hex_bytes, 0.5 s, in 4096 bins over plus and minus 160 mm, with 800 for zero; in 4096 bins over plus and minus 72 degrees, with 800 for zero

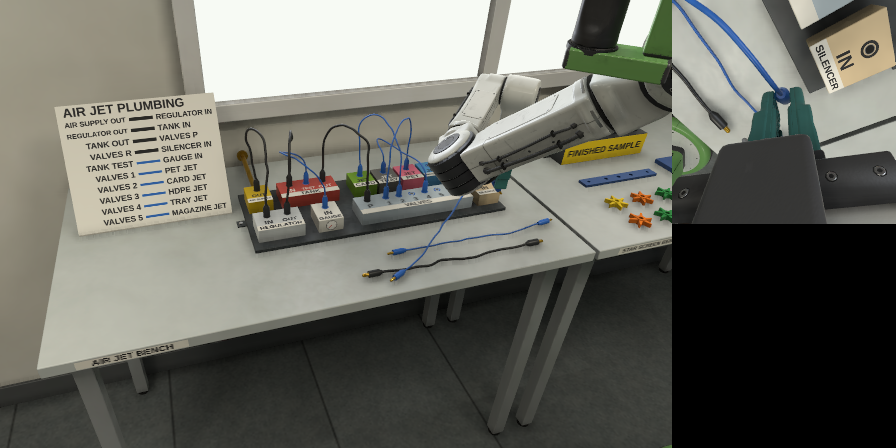R 417 651 1123, -2 100 -1, -1 1 100, 13. Base. Camera 755, 1 57 82, 100 -2 0

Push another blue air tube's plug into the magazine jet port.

B8DCEA8067D6A2C8B7FFF800800800
